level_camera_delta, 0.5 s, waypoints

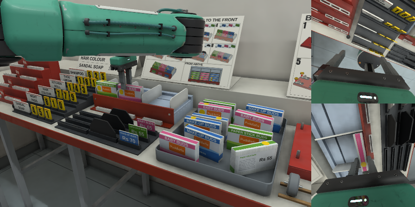R -134 280 907, 0 100 0, -53 0 -85, 27. L -584 124 996, 0 100 0, 95 0 -33, 110. Base. Camera 1226, -2 38 93, 100 5 0

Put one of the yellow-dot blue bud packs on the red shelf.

R521477482501500500500 L500500500 B500500500
